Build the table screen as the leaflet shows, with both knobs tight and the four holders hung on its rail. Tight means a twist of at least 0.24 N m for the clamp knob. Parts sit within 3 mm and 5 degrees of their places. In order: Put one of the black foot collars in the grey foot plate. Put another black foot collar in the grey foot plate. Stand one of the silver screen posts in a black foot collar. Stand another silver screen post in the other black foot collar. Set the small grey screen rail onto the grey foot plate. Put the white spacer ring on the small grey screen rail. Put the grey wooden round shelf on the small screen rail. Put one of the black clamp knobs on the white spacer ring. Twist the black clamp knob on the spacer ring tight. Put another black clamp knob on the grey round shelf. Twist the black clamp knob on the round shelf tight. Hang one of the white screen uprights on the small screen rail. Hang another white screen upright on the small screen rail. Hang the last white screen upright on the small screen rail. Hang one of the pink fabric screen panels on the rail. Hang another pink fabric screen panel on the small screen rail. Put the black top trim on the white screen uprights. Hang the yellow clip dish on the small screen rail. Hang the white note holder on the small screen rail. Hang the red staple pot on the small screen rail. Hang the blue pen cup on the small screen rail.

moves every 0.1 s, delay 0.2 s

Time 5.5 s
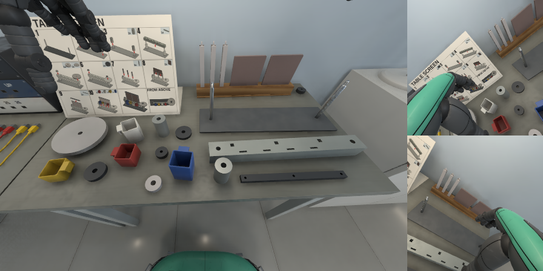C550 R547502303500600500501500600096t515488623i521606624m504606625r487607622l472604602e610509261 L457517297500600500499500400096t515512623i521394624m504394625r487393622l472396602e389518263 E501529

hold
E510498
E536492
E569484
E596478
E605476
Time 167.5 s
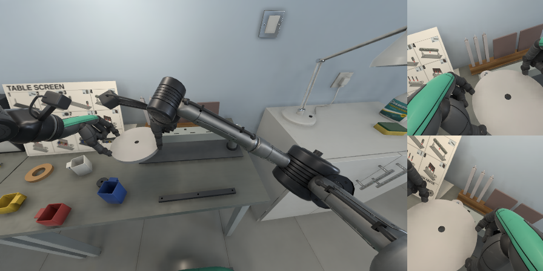C543 R464577329476597496484500599033t508514624i513581625m506543572r490541564l479539558e556566291 L431576323540591507517500401040t509491624i513415626m506456572r490459564l478461558e371537222 E494531

hold
hold
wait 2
R501498500 L507499501t506493500i502507500
R507497502 L513499503500501499500t506489500i502512499m500500498r500500498l501500498
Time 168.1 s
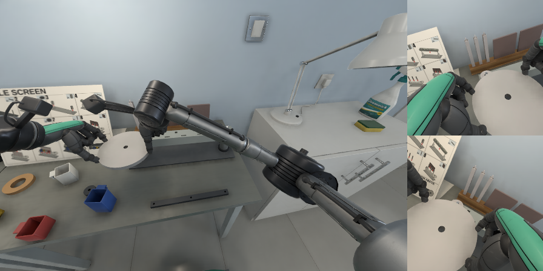C542 R459575330476597494478500597033t508514624i513581625m506543572r490541564l479539558e553564298 L426575322539591510524500403040t509491624i513415626m506456572r490459564l478461558e374536217 E492530

R515497504 L520498506t506485499i503515499m500500497r500500497
R522497506 L526497508500501500500t506488500i503513500m500500497l501499498
R528497508500501501500 L530496510500502500500t505492500i502508500m500500497r500500497l500500498
R531496510 L533496511t505497500i501503500m500500497l500500498
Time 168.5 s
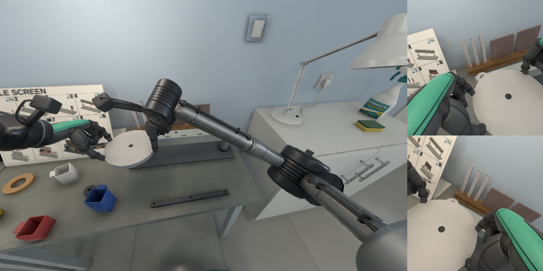C542 R464575331477597495478500597034t508514624i513581625m506543572r490541564l479539558e557565298 L431575323540591509523500403034t510487624i514419625m506456570r490459562l479460556e374539220 E492530

R533496511500501500500 L534497512t505499500i501501500m500500497r500499498l500499498
R534496512 L533498513500501499500t505500500i501501500m500500499l500499499
R534497512500501500500 L533498513t504501501i501500500m500500501r500500501l500500501
R534498512 L532497513501501500500m500500503r500500502l500501502
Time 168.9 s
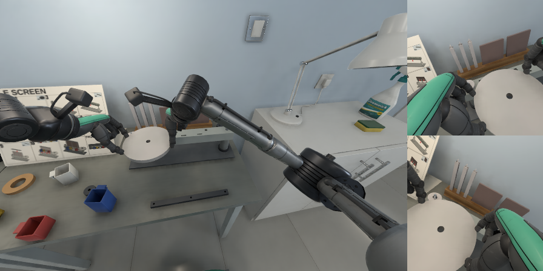C542 R477573336476597495479500598033t509514624i514581625m506543572r490541564l479539558e567566297 L443573328540591508522500402034t511486624i514419625m506456566r490459559l479459553e377549232 E492530

R534497512500501500500 L531497513501501500500t503501500i501499500m500500503r500500503l500501503
R535498514t501496500i500503501m500500502r500500502l500500501 L530498514500501500500t501503500i500497500m500500506r500500502
R533499514500501500500t501493500i500506501 L532499514500501500500i500497500m500500506r500500502l500500502
R530499514i500505500r500499501 L534499515500501500500m500500504r500500502l500500502
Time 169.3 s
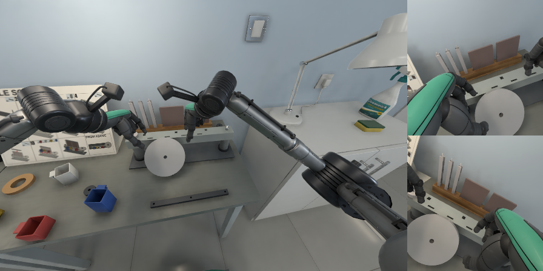C542 R491573341476597495480500598029t514517625i515578625m506543572r490541564l479539558e578566294 L455573333540591508520500402035t515488624i515419625m506456569r490459562l478460556e383556245 E492530

R528499513500501500500 L535499515
R528499513 L535499516500501500500r500500502l500500502
R528499514500501500500 L534499517
R527500515500502500500 L534499518501501500500r500501502
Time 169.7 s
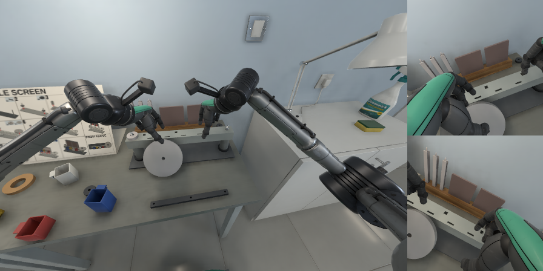C542 R503572347476597496481500598038t515510625i515584625m506543574r490540566l479539559e587565291 L469572340540591507519499402039t515490624i515416625m506457574r490459564l478460558e393560258 E492530

R527500517 L534500519
R527500519 L534500521501501500500
R527500521 L534501522
R526500521500501500500 L533500522
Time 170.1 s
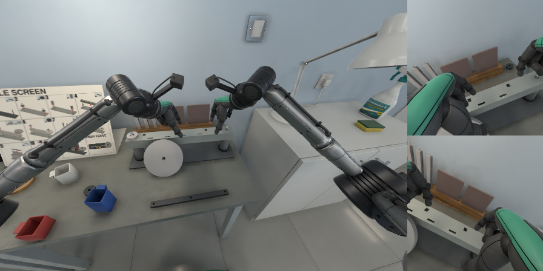C542 R514572353476597496483500599039t515510625i515584625m506543574r490540566l479539559e593564288 L483572347540591507517500401039t515490624i515416625m506457574r490460566l478460559e404562269 E492530

R526501520 L533500522500501500500
R526501518 L533500522
R526501516500501500500 L533501519
R526501514 L533502516
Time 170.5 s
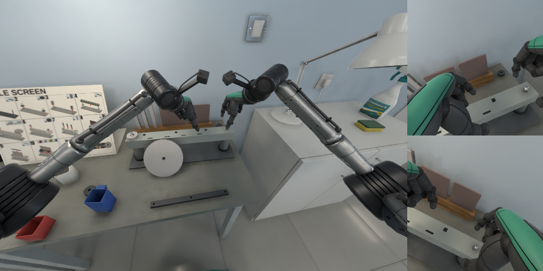C542 R525573362476597496484500599039t515510625i515584625m506543574r490540566l479539559e596563286 L497573357540591505515499401039t515490624i515416625m506457574r490460566l478460559e417561278 E492530

R523502510501501500500 L531502513501501499500
R520502506501501500500 L528503509
R515504503 L522504505501500500500
R510506501 L517505502
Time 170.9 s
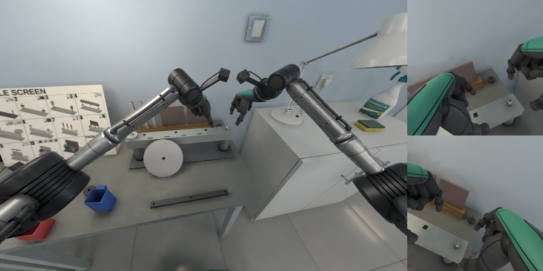C542 R535574367475597497485499599039t515510625i515584625m506543574r490540566l479539559e599562284 L510574363541591505514499401039t515490624i515416625m506457574r490460566l478460559e430558284 E492530

R505505501 L511505501
hold
R500500500
hold
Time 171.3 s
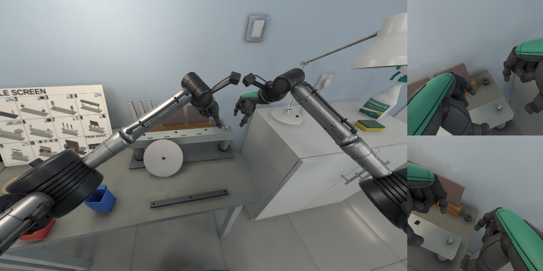C542 R539576368475597497485499599039t515510625i515584625m506543574r490540566l479539559e601562282 L517576364540591506515500401039t515490624i515416625m506457574r490460566l478460559e437558285 E492530

hold
R500499499t500498500i501502500m500500501
Rt500494501i502507501m499501514
Rt500486500i505512501m499516536
Rt500484499i506517499m500547546
